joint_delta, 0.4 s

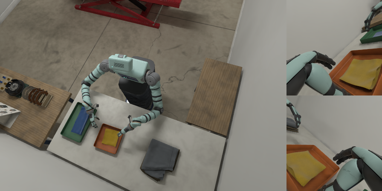R joints 50 50 -23 106 73 -62 46, 609 -139 127, 21 42 -88, 87 32 37, 72, tips 13 -2 105, 18 82 105, 3 82 106. L joints 48 31 -10 105 71 -80 38, 610 112 130, 20 -40 -89, -85 38 -37, 71, tips 13 2 105, 18 -82 106, 3 -81 106. Torso joints 172. Base. Camera 691 503 1580, -30 -21 -93, -35 93 -10

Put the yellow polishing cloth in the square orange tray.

R437562544618463503514509t500492499i500507499m500507500 L439544531626493487514510t500509498i500493499m500492500
